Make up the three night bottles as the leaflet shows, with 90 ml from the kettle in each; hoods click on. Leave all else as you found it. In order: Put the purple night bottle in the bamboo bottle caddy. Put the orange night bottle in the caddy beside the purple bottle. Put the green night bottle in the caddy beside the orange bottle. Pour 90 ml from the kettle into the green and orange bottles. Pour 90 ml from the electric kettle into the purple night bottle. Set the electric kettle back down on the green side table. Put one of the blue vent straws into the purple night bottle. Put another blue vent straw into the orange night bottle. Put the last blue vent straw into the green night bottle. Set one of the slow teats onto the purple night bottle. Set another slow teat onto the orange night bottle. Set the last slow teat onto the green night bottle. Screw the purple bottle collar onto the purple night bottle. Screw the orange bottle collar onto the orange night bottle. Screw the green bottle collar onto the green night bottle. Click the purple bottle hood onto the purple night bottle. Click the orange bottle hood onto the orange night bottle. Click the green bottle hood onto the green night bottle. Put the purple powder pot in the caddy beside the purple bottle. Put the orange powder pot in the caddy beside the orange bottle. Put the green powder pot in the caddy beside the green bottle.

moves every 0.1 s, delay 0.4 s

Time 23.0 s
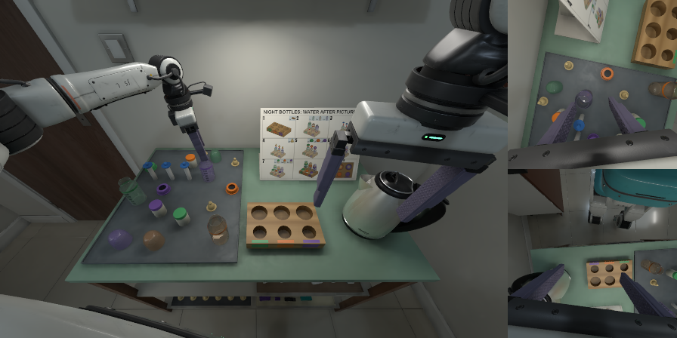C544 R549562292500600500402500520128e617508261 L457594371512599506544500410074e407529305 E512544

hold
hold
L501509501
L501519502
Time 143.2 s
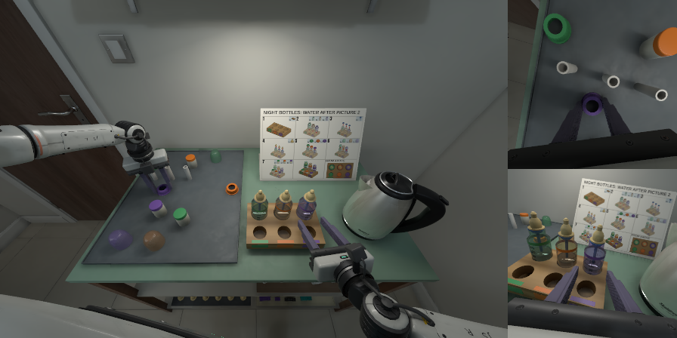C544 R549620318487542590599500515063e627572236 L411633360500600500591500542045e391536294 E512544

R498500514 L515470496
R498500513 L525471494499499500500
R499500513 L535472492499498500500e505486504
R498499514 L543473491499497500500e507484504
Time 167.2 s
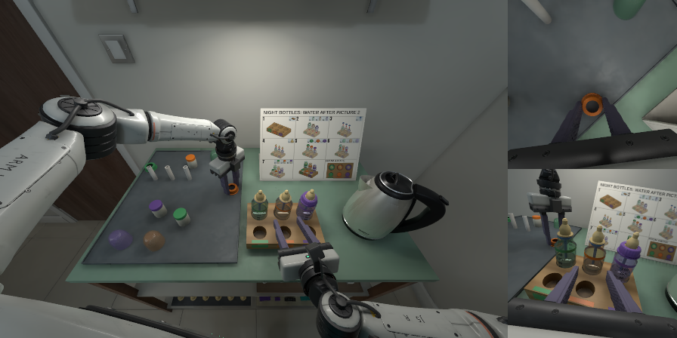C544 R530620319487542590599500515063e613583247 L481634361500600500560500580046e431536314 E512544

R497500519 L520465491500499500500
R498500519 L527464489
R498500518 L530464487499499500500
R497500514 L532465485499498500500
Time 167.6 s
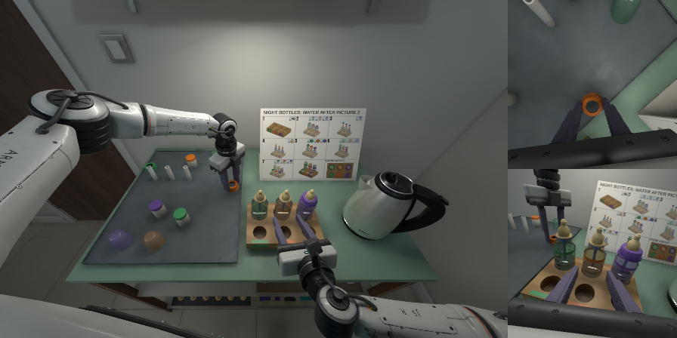C544 R529620322487542590599500515063e612583249 L482627361500600500560500580046e430532314 E512544

R498500509 L533467484500498500500
L535468482500498500500
R500499501 L535472479
L535477476500498500500
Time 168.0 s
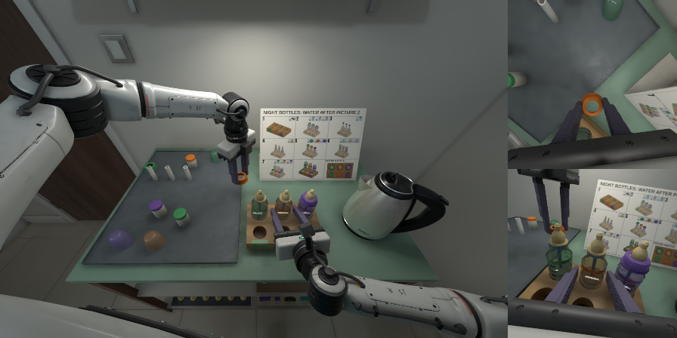C544 R528620330487542590599500515063e610582253 L493611356500600500558500581046e434523313 E512544

L534483473500498500500
L533490471
L530497471500499500500
L525501473e518494496
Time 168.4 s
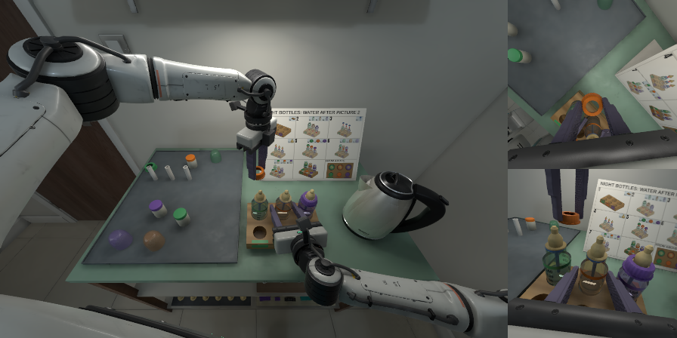C544 R527620333487542590599500515063e609582254 L508597348500600500556500583046e443516313 E512544

L519503478499499499500e514494496
L510502488e507500499
Le501501500
hold
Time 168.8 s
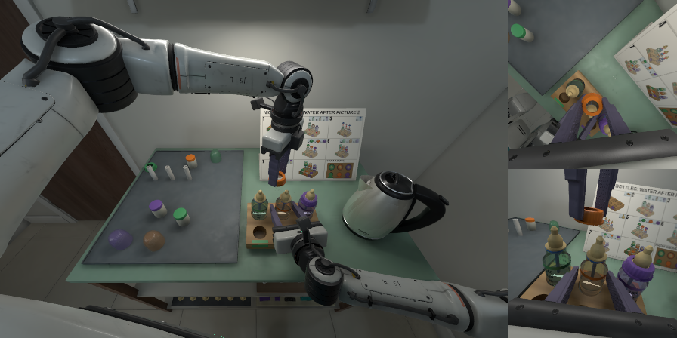C544 R527620333487542590599500515063e609582254 L523592336499600501554500584046e453512311 E512544

hold
hold
hold
hold
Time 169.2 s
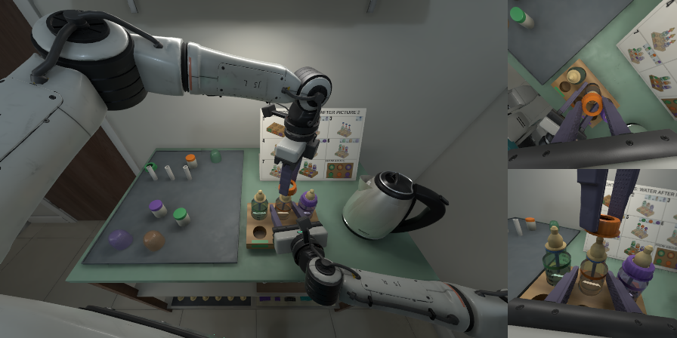C544 R527620333487542590599500515063e609582254 L528592330500600500553500585046e457511310 E512544

hold
hold
hold
hold
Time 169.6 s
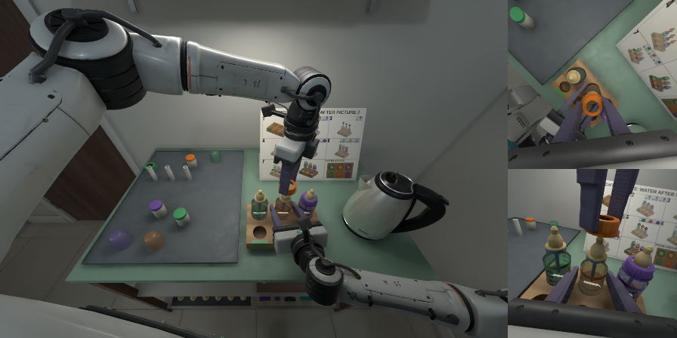C544 R527620333487542590599500515063e609582254 L528592330500600500553500585046e457511310 E512544

hold
hold
hold
hold
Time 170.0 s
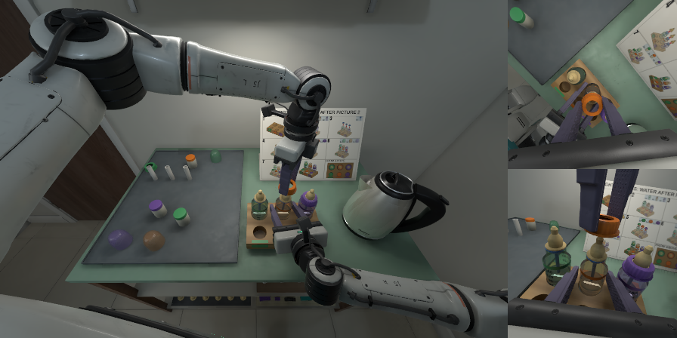C544 R527620333487542590599500515063e609582254 L528592330500600500553500585046e457511310 E512544

hold
L500509500
L500518501
L500523501
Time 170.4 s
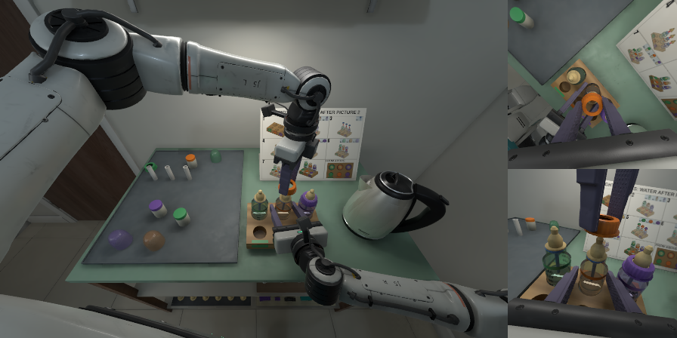C544 R527620333487542590599500515063e609582254 L528592330500600500553500585046e457511310 E512544

L501523500
L500519499
L500515500
L500510501
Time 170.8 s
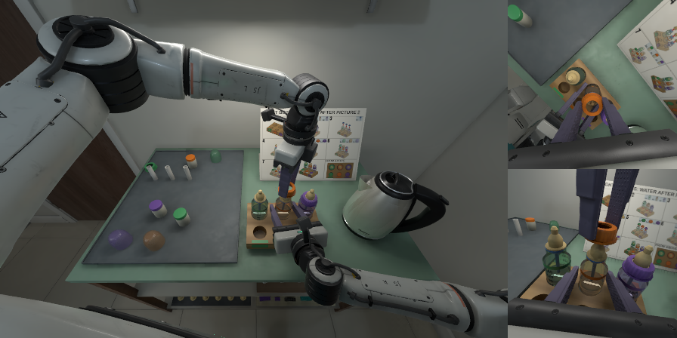C544 R527620333487542590599500515063e609582254 L528596330500600500553500585046e457513311 E512544

L500506500
hold
hold
hold
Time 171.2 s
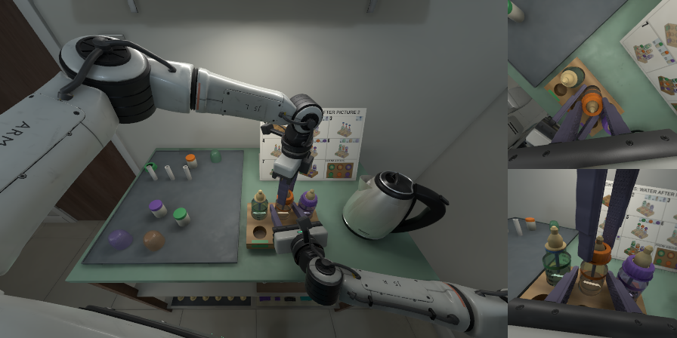C544 R527620333487542590599500515063e609582254 L528605330500600500553500585046e458517312 E512544

hold
hold
hold
hold
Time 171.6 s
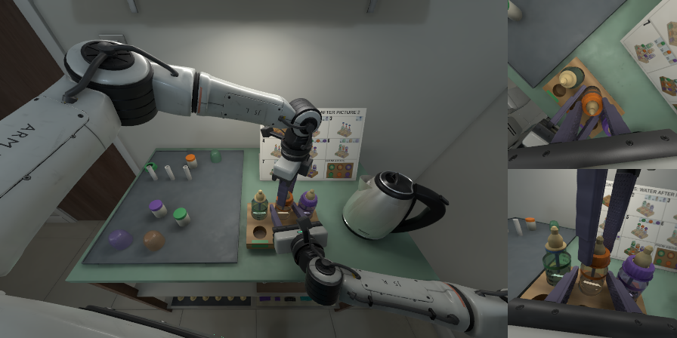C544 R527620333487542590599500515063e609582254 L528606330500600500553500585046e458518312 E512544

hold
R500500500500500500485 L500501500500500500504
hold
hold
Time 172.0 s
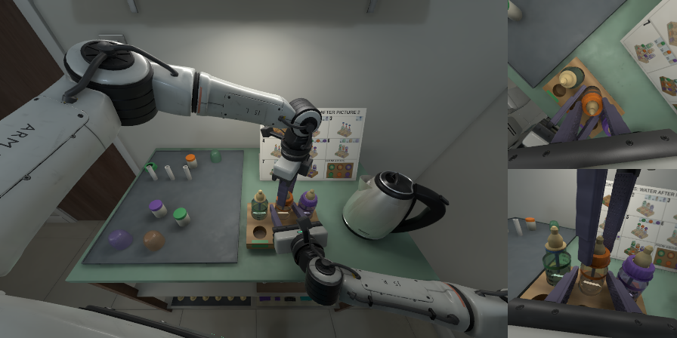C544 R527620333487542590599500515063e609582254 L528606330500600500553500585046e458518312 E512544

hold
hold
hold
R499500499500500500493 L500501500500504500500
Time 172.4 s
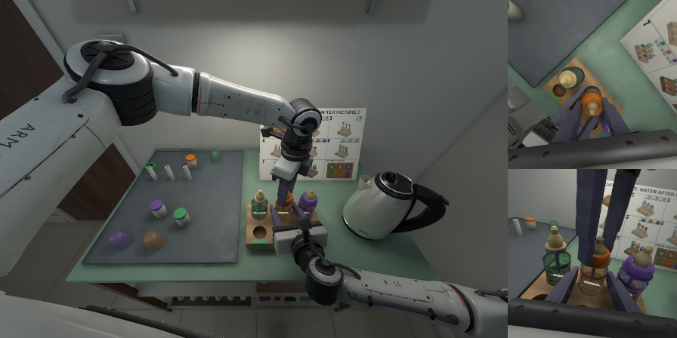C544 R527620333487542590599500515059e609582254 L528606330500600500553500585046e458518312 E512544

L500501500500522500500
L500500500500542500500
L500500500500552500500
L501500500500553500500
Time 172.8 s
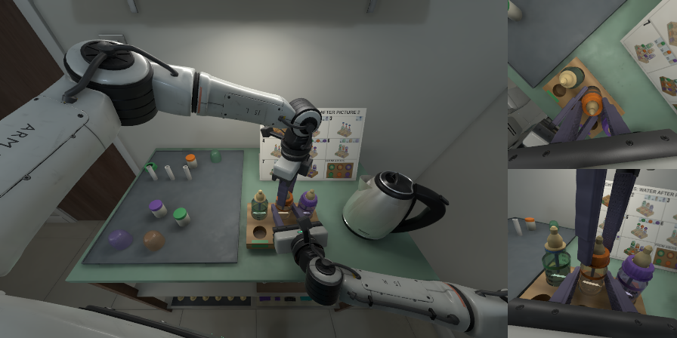C544 R528620333487542590599500515054e609582254 L528606330500600500553500585045e458518312 E512544

R500500500 L501500500500553500500
L501500500500553500500
L500500500500553499500
L500500500500552499500
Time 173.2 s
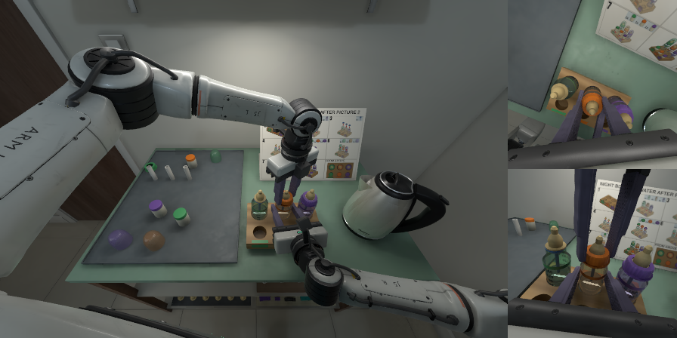C544 R527620332487542590599500514054e609582254 L528606330500600500589500545045e457520312 E512544

L500500500500552500500
L500500500500553500500
L500500500500553500500
L500500501500553500500
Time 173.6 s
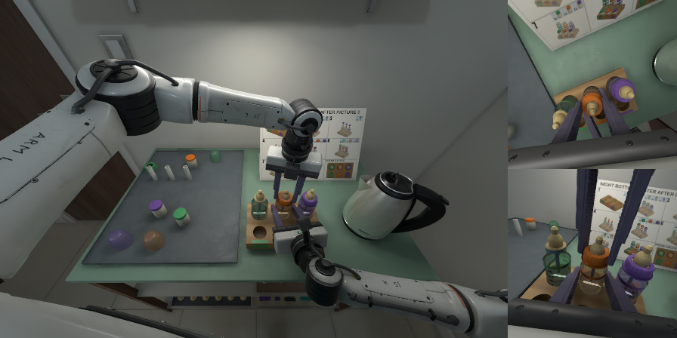C544 R527620332487542590599500515054e609582254 L528606330500600500597500476045e456523313 E512544

L500500501500553500500e500500500
L500500501500552500500
L500500501500552500500
L499500500500553500500
